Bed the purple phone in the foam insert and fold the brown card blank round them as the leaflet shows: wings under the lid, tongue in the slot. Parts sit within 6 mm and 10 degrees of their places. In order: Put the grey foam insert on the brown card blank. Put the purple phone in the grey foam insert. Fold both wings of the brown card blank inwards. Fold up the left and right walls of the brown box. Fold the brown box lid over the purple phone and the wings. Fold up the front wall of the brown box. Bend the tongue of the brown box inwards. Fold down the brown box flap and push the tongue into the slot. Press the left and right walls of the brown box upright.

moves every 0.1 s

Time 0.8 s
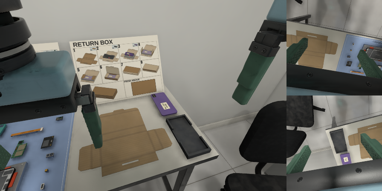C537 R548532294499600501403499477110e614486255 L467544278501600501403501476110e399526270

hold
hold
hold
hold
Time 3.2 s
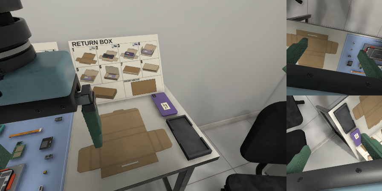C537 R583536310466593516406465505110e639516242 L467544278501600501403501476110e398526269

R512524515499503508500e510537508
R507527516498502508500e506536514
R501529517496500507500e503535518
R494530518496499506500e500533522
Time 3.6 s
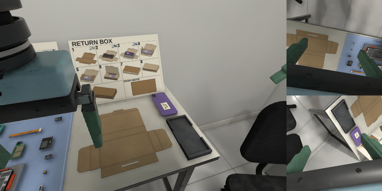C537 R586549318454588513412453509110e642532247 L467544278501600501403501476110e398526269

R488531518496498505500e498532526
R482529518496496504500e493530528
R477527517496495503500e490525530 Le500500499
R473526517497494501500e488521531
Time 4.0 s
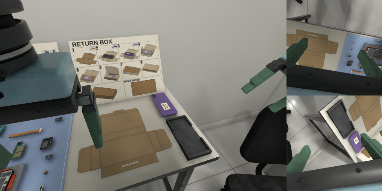C537 R577562326448586505415448507110e639545259 L467545278501600501403501476110e398526269

R469523517498493499500e485516532
R467521515498493498500e483511532
R466518513498493497500e480505533
R465517511498492495500e478502533
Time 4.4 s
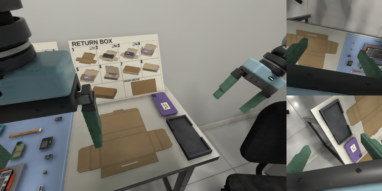C537 R563571332452588496412452499110e632550273 L467544278501600500403501476110e398526269

R466515510499492493500e477500531
R467513509500492492500e476494530
R470511508501493491500e476491527
R473510507502494490500e475490525
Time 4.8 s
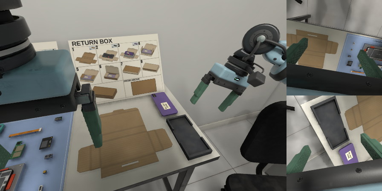C537 R550576336464593491408463489110e622548287 L467544278501600501403501476110e399526269

R476508506502494490500e476488522
R479507506502495490500e479486518
R482505506503495490500e478485517
R485502505504495491500e480485514
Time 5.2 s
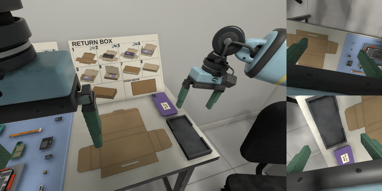C537 R541579339480598492404478480110e612542295 L467544278501600500403501476110e398526269

R488502505504496491500e481485512
R490502505504497491500e483485510
R492500505504498492500e485487509
R495500505503498493500e488489505
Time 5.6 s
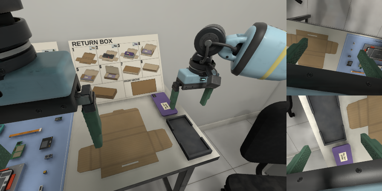C537 R537579341493600497403492475110e605536300 L467544278501600500403501476110e398526269

R496499504503498494500e490489504
R497499504502499495500e490491504
R498499503502499497500e494493502
R499500502501499498500
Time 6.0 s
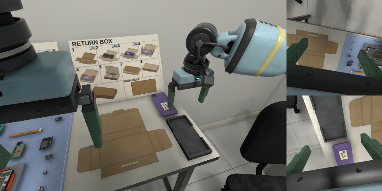C537 R536579343499600500404499473110e601532301 L467544278501600500403501476110e399526269

R499499500501500499500
hold
hold
hold
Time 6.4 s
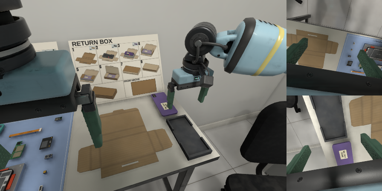C537 R536579343500600500404500473110e600532302 L467544278501600501403501476110e398526269

R500509500
R500519500
R500528500
R500533500
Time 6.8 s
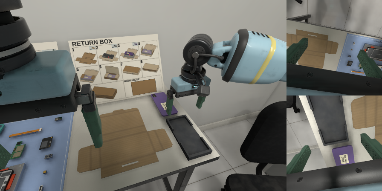C537 R536588343500600500404500474110e601535302 L467544278501600501403501476110e398526269

R500530500
R500522500
R500512499
hold
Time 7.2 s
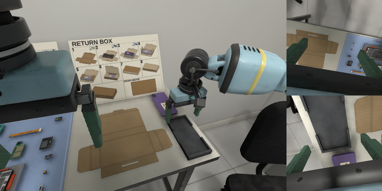C537 R536596343500600500404500474110e601539302 L467544278501600500403501476110e398526269

R500500500
hold
R500501501
R501509502
R502517502
R502519501
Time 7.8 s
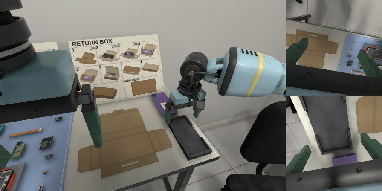C537 R536599343500600500404500473110e601541302 L467544278501600501403501476110e398526269

R501518501500500500495e500503500
R501516500e500502500
R500512500e500504500
R500509500
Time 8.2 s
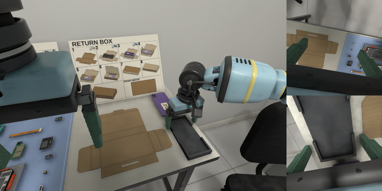C537 R537607344500600500404500473105e601543302 L467544278501600500403501476110e398526269

R499505501
hold
R500501500
R500500500500500500479
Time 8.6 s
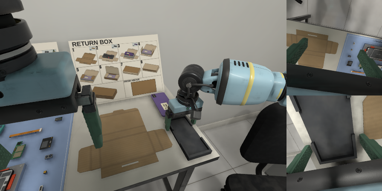C537 R536608344500600500404500473105e601544303 L467544278501600500403501476110e398526269

hold
R500500500
hold
hold
hold
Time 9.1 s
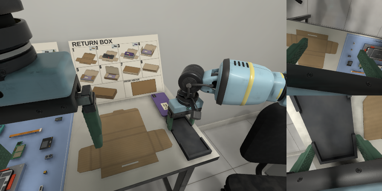C537 R536609344500600500404500473087e601544303 L467544278501600500403501476110e398526269

R500492500 L497503502500497500500
R500484500 L493507504500492500500e490498493
R497475499500503500500 L487513508500485500500e482491485
R493472496500507500500 L482519512500479500500e477486479
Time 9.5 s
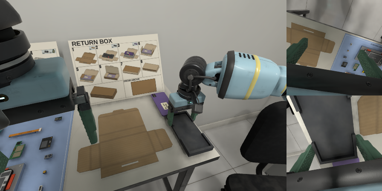C537 R536600343500600500403500477087e601541302 L463548280501600500408501460110e394524266

R486477493500514500500 L475526517500472500500e474487475
R481486490500521500500 L470531520500466500500e475489474
R474494487500528500500 L468533522500463500500e478499479
R469497485500533500500 L468533522501462501500e482510486
